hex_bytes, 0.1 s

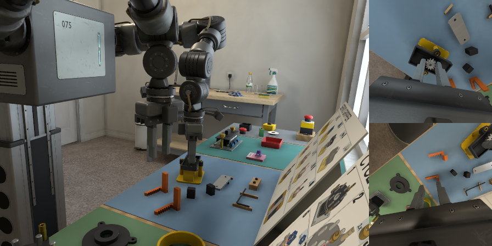R -52 212 610, 0 100 0, 71 0 71, 30. L 33 295 795, 0 100 0, 7 0 -100, 26. Base. Camera 361, 1 23 97, 100 -4 0

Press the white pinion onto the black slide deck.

800800800800800800B9E80580D810800800800FF1800800800
